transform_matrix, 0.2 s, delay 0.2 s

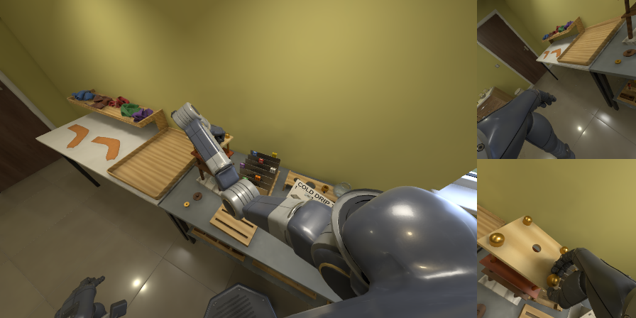R 645 -171 388, 0 0 -100, 52 -85 0, 27, tips 14 25 124, 23 68 126, 5 66 125, -10 42 56, -22 41 51. L 297 295 255, 12 3 -99, -95 -28 -13, 96, tips 15 12 123, 21 -106 124, 4 -106 125, -13 -107 122, -28 -104 102. Base. Head -26 46. Camera 106 -35 861, 63 -30 -72, -44 -90 0
right matrix: 0.851 0.524 -0.001 0.645 0.524 -0.851 0.001 -0.171 0.000 -0.001 -1.000 0.388; gripper: 0.027; thumb: 0.014 0.025 0.124; index: 0.023 0.068 0.126; middle: 0.005 0.066 0.125; ring: -0.010 0.042 0.056; little: -0.022 0.041 0.051
left matrix: 0.285 -0.951 0.124 0.297 -0.959 -0.283 0.034 0.295 0.003 -0.129 -0.992 0.255; gripper: 0.096; thumb: 0.015 0.012 0.123; index: 0.021 -0.106 0.124; middle: 0.004 -0.106 0.125; ring: -0.013 -0.107 0.122; little: -0.028 -0.104 0.102
base: 0.000 0.000 0.000
head: -0.450 0.798

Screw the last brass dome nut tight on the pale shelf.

right matrix: 0.195 0.981 -0.002 0.645 0.981 -0.195 -0.002 -0.173 -0.002 -0.002 -1.000 0.388; gripper: 0.031; thumb: 0.015 0.024 0.124; index: 0.024 0.070 0.126; middle: 0.006 0.070 0.126; ring: -0.010 0.041 0.064; little: -0.021 0.040 0.057
left matrix: 0.285 -0.951 0.124 0.297 -0.959 -0.283 0.035 0.295 0.002 -0.129 -0.992 0.255
